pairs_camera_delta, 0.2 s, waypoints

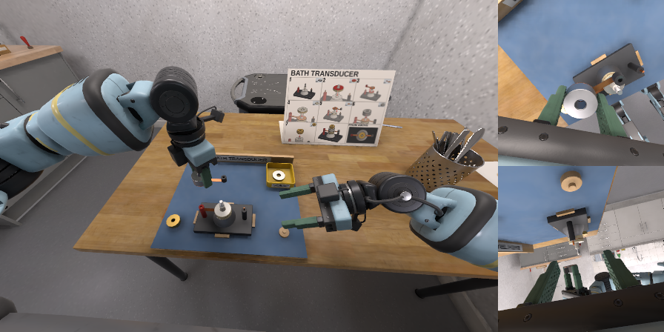R 87 100 390, -90 25 34, -6 72 -69, 66. L -120 27 424, 0 69 72, 66 54 -51, 45. Base. Camera 477, 0 -69 -72

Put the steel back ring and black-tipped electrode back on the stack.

R: position x=+0 y=+0 z=+0 rotation rx=+0.0 ry=-0.1 rz=+0.1 | L: position x=+23 y=+16 z=-16 rotation rx=-0.2 ry=+0.0 rz=-0.1 grip=-10 | base forward=+0 left=+0 turn_left=+0.0
